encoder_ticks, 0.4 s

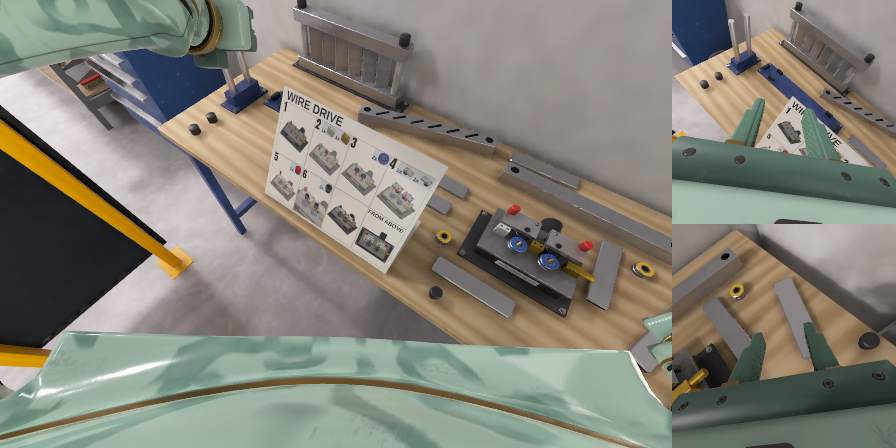R joints 49 96 -115 116 17 -77 -9, 192 -628 123, 29 -71 -64, -92 -38 0, 47. L joints 94 46 -85 118 68 -94 -76, 564 180 430, 82 0 -57, 0 -100 0, 46. Torso joints 439. Base. Camera 102 2 659, 50 2 -87, 3 -100 0
2605,3145,744,3372,2244,1167,1950,47,3117,2567,1078,3389,2822,981,1184,46,439,0,0,2048

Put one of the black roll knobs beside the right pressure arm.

2554,3091,693,3301,2367,1077,2164,47,3117,2567,1078,3389,2822,981,1185,46,439,0,0,2048
